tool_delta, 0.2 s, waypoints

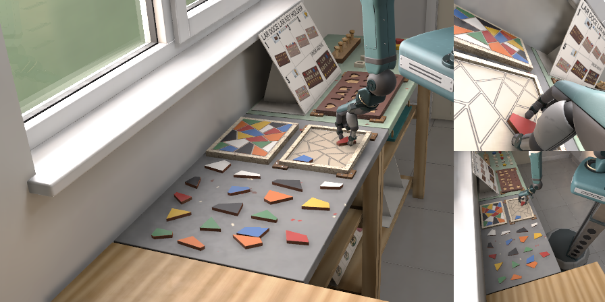R 280 841 1739, -8 100 -2, -43 -2 90, 18, tips 16 24 125, 15 70 125, 7 44 71. Base. Camera 866, -4 44 90, 100 8 0

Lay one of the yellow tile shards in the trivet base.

R500499498500500500499t499500500i500499500m499500502 B500500500
